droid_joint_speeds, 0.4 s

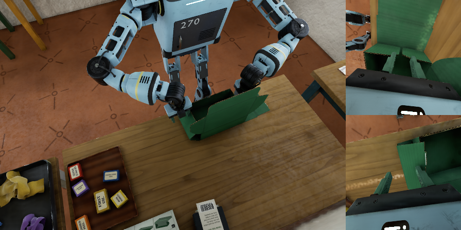R joints 79 51 -79 108 77 -82 54, 431 -232 117, 0 11 -99, -4 99 11, 64. L joints 80 25 -85 96 68 -87 -19, 444 85 83, 2 -1 -100, 100 1 2, 38. Torso joints 494. Base. Camera 869 -406 999, -46 14 -88, 35 94 -3

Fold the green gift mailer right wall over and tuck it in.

[-0.12, -0.16, 0.03, -0.06, 0.00, 0.17, 0.06, 0.09, 0.00, 0.00, 0.00, 0.00, 0.00, 0.00, 0.00, 0.63, 0.000, 0.000, 0.000, 0.000]
